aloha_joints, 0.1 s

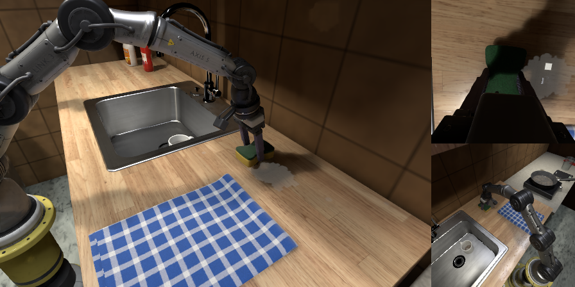R joints 13 38 9 70 4 48 -15, 591 -121 930, 26 -1 -96, 0 -100 1, 48. Camera 215 -529 1320, 43 71 -56, 85 -52 0
[0.222, 0.669, 0.161, 1.221, 0.069, 0.830, -0.264, 0.60]

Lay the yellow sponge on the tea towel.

[0.234, 0.640, 0.175, 1.257, 0.079, 0.813, -0.282, 0.58]
